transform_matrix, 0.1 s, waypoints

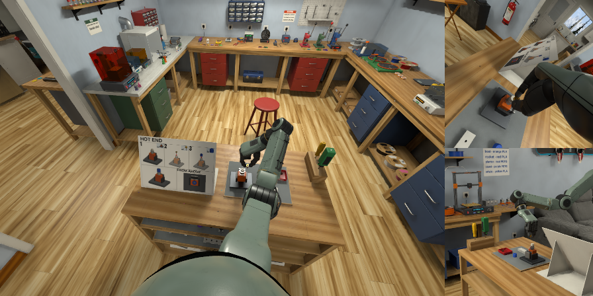R 645 -241 174, 0 0 -100, 24 97 0, 1, tips 20 42 148, 21 70 150, 8 54 77, -14 51 68. Base. Camera 110 -14 865, 69 -12 -71, -17 -98 0
matrix: -0.970 0.244 0.000 0.645 0.244 0.970 -0.001 -0.241 0.000 -0.001 -1.000 0.174; gripper: 0.001; thumb: 0.020 0.042 0.148; index: 0.021 0.070 0.150; middle: 0.008 0.054 0.077; ring: -0.014 0.051 0.068
base: 0.000 0.000 0.000

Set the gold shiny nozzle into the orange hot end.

matrix: -1.000 0.018 -0.001 0.658 0.018 1.000 -0.001 -0.223 0.001 -0.001 -1.000 0.162; gripper: 0.000; thumb: 0.021 0.048 0.146; index: 0.022 0.064 0.148; ring: -0.014 0.052 0.067
base: 0.000 0.000 -0.001
